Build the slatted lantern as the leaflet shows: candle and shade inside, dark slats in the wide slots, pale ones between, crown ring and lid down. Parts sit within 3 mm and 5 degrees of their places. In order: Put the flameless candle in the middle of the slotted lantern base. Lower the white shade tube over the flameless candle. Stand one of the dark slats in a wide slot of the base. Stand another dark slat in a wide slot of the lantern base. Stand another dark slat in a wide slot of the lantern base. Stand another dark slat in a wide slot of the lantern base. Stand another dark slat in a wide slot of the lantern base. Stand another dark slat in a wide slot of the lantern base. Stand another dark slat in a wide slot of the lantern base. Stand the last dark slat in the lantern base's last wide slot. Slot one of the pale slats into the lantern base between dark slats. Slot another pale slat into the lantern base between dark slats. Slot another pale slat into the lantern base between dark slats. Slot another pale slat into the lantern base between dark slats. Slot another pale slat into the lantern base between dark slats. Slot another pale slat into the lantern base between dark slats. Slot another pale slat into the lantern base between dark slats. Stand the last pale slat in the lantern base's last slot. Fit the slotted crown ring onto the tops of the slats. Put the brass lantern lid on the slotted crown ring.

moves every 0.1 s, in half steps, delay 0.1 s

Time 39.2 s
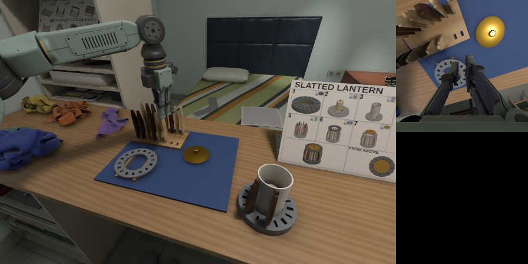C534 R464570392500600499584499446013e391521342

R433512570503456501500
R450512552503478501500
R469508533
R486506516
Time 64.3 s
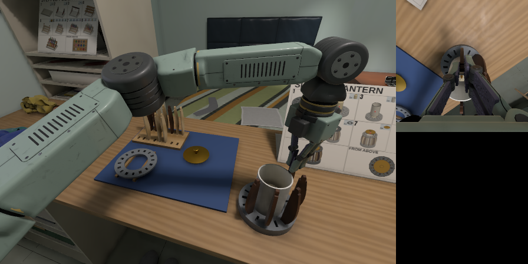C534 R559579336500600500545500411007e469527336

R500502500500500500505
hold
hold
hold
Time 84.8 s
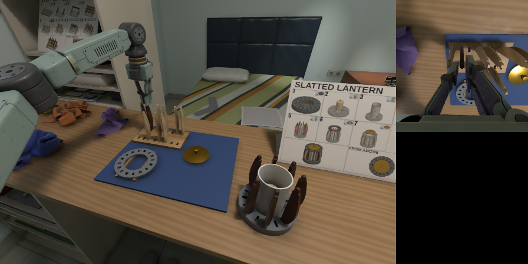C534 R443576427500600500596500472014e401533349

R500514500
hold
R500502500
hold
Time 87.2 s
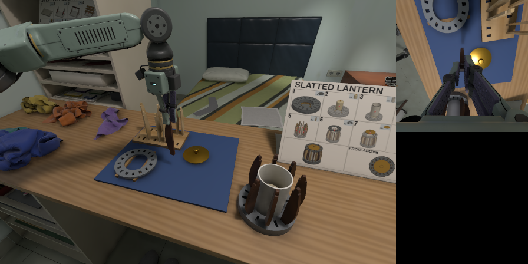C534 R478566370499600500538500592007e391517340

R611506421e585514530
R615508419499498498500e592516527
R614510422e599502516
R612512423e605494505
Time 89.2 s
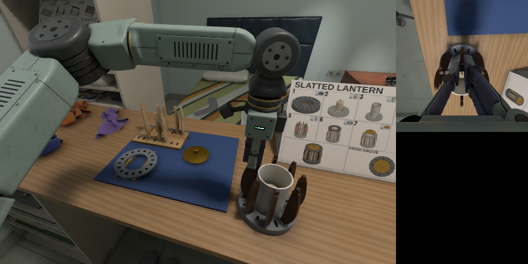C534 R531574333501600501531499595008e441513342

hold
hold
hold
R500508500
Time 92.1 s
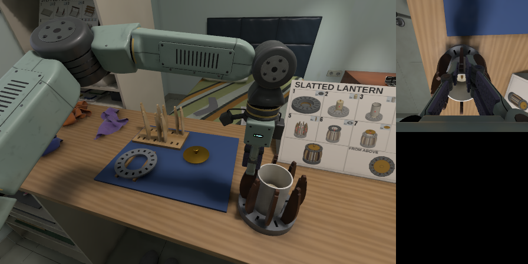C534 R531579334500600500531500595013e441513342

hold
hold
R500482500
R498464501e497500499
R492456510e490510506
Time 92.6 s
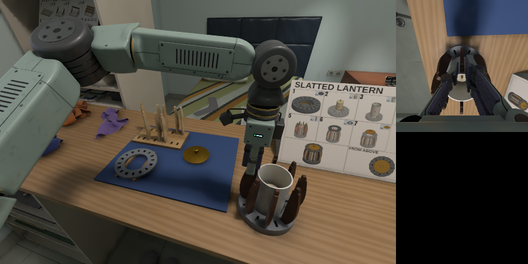C534 R531578334500600500531500595014e441513342

R477462524e479522515
R452470548e454526521
R432478568500502500500e434518520
R418486584500512500500e420512515
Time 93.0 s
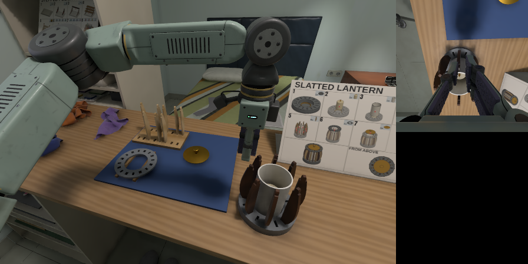C534 R526570339500600500531500595014e436516345

R409492592501528502500e416516512
R407500593501556502500
R409502592500580500500
R407504593500594500500e428526502
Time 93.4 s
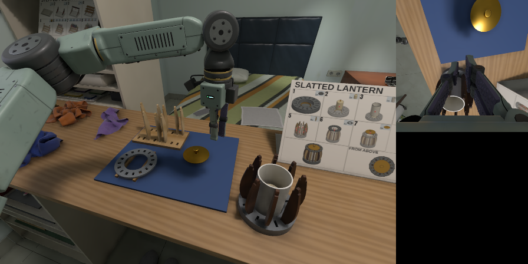C534 R508568357500600500551500586014e419520348

R407504593501596502500
R410504594501598502500
R412506593501596502500
R409510597501596502500
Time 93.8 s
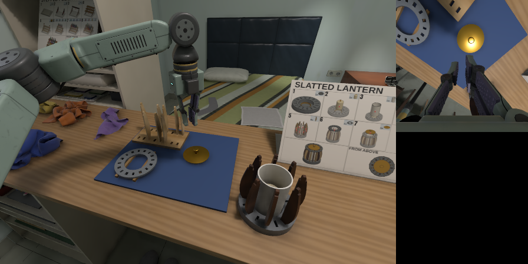C534 R489569376501600499594500535014e405527348

R412512593503588501500e461504491
R420512583503560501500e470494490
R431510571503530501500
R452510551
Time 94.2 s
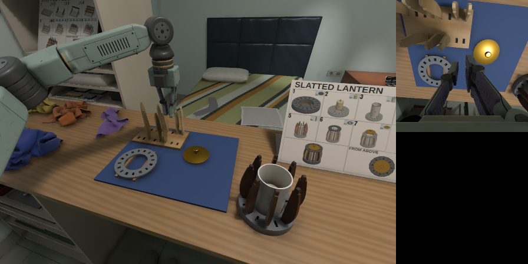C534 R470571396500600500597500477014e397529347

R471510532500504500500
R488506515
hold
hold
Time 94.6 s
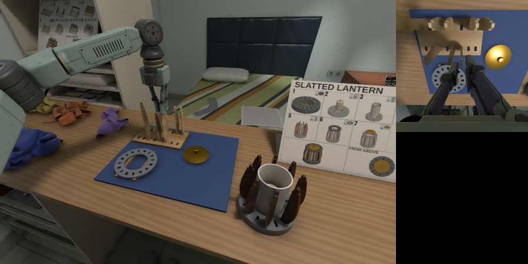C534 R463573403501600499596499472014e395531347

hold
R500514500
R500528500
R500532500
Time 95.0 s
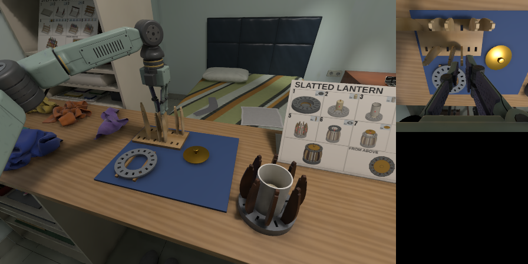C534 R463574404500600500596500472014e395531347

R502522499500500500487
R502512499
R500506500
hold
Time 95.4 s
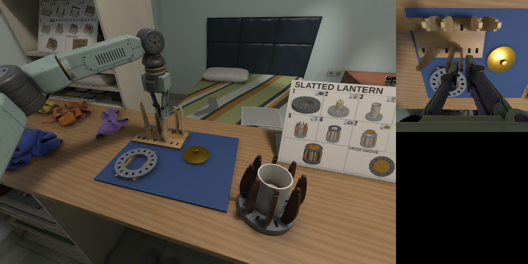C534 R463579403500600500596500472014e394533347

hold
hold
hold
hold
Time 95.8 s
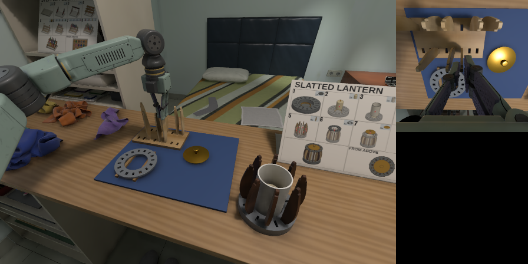C534 R463579404500600500596500472005e394534347

R500480500
R501458497
R507446489500506500500
R517448478501518502500
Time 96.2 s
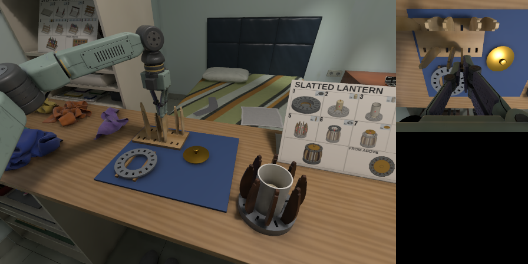C534 R463575403500600500596500472005e394532347

R531456459501548502500
R543462440500578500500
R548472433500598500500
R548482433498606501500e512490500
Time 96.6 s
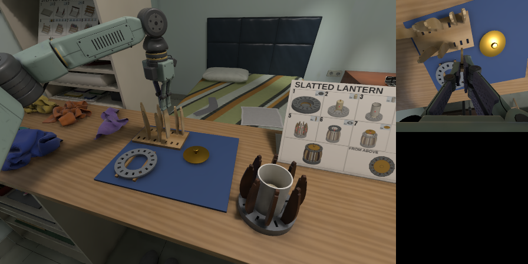C534 R469565395500600501582500442005e396527346

R549490432498610501500e513484499
R549494432498612501500
R548496433497610499500
R548502433497610499500e520502506
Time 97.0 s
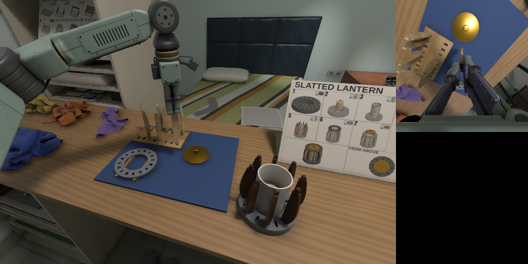C534 R479562381500600501516501401005e399525346

R548504433500612500500e523490502
R548504433500612500500e528500506
R548506433498610501500
R548508430498612501500e532500506
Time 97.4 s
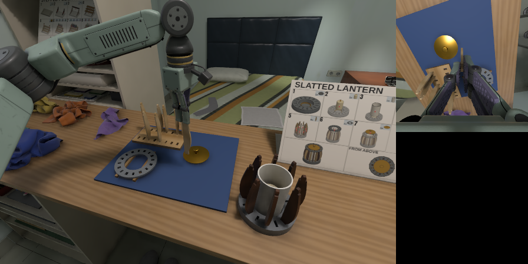C534 R489563366500600501440501420005e404525347

R548508430500612500500e535494504
R548506433499610498500e540506508
R547506435497610499500e542504507
R549508434498612501500e544496503
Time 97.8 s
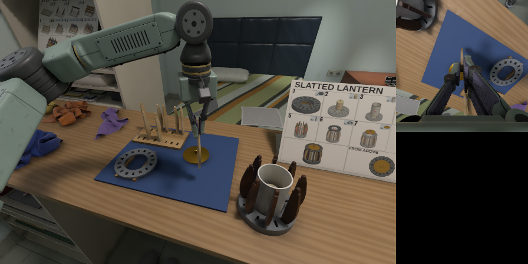C534 R499564352500600501401500489005e412526349

R551508435500612500500e554504504
R554508436500610500500
R558510442500612500500e564504500
R563514449500606500500e563496496
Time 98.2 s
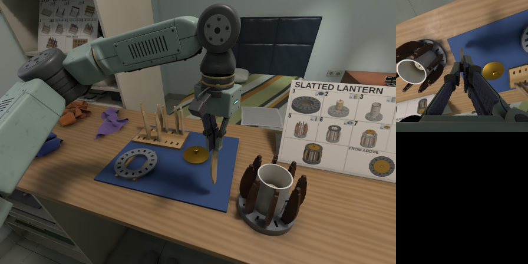C534 R510566338500600500425500566005e424527350

R571516456499594498500e572508495
R576520467499576498500
R562522483500546500500
R542518492502520499500
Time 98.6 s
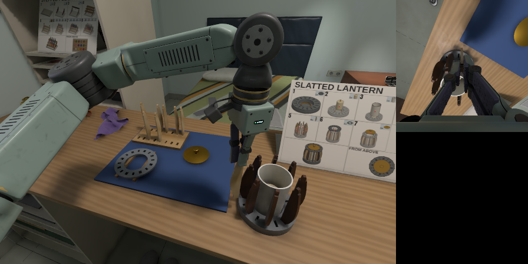C534 R525569329500600500483500599005e439529349

R521510499501506497500
hold
hold
hold
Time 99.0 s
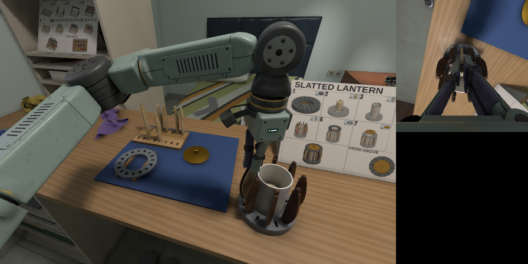C534 R530572328500600500492500600005e444530348

R498506501
R498514501
R498518501
R500520500
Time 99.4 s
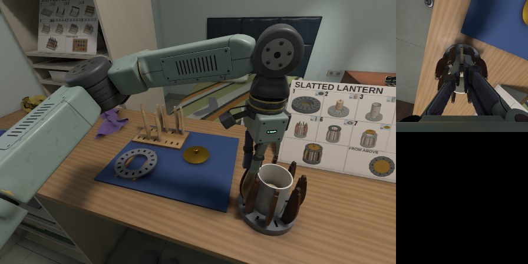C534 R530573328500600500492500600005e444531348

R500526500
R500534500
R501538502
hold
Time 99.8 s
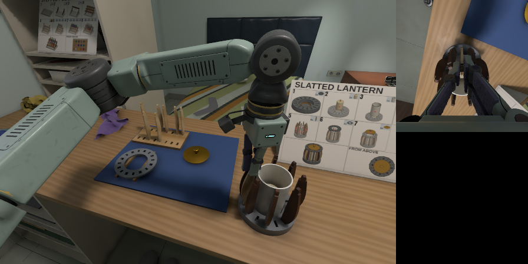C534 R530575328501600501492499600005e444532349

hold
hold
R501508502
R501494502
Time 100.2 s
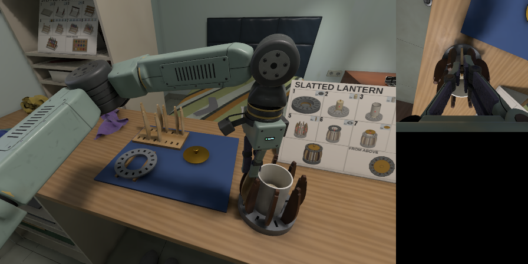C534 R530576328501600501492500600005e444533349

R501484502
R500480500
R499488498
R500496500
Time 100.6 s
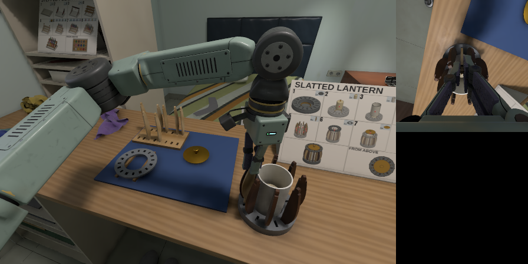C534 R530573328500600500492500600005e444531349

hold
hold
R499506498
R502514499
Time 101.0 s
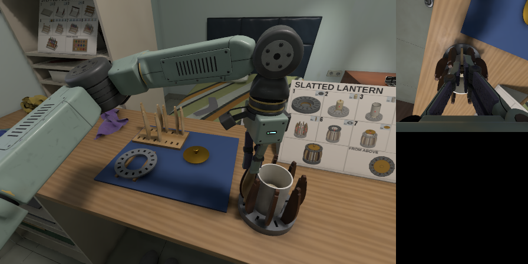C534 R530573328500600500492500600005e444531348

R502520499
R500518500
R500512500
hold
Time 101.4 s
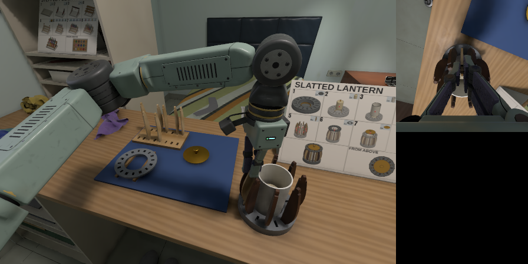C534 R530576328501600500492500600005e444532349

hold
R501500502
R501492502
R500484500
R500482500
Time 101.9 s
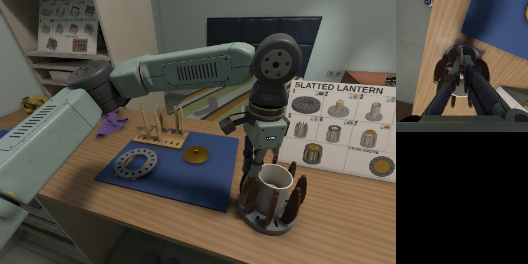C534 R530576328500600500492500600005e444532349

R500488500
R500496500
hold
hold
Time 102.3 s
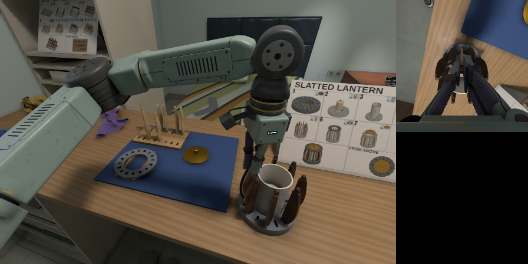C534 R530573328500600500492500600005e444531348

R500508500
R500514500
R500518500
R500518500
hold
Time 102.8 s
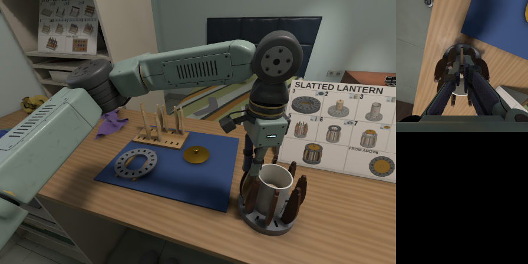C534 R530575328500600500492500600005e444532349

hold
R500500500
R500492500
R500484500
